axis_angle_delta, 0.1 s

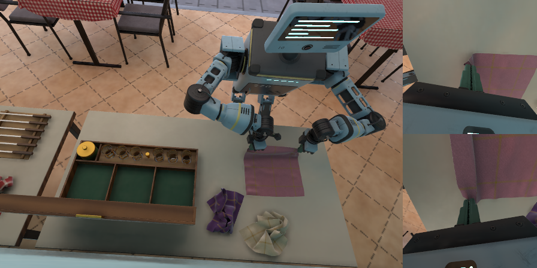R 435 -102 78, -1 -1 -100, 98 18 -1, 1. L 428 150 76, -1 0 -100, 98 -19 -1, 1. Base. Camera 928 -392 1022, -50 3 -86, -5 100 6

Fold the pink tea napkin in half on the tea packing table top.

right position: 1.9 0.1 1.4; rotation: 0.00 0.00 -1.00 1.5; gripper: 0.0
left position: 1.9 -0.1 1.4; rotation: 0.00 0.00 1.00 2.0; gripper: 0.0
base: 0.0 0.0 0.0
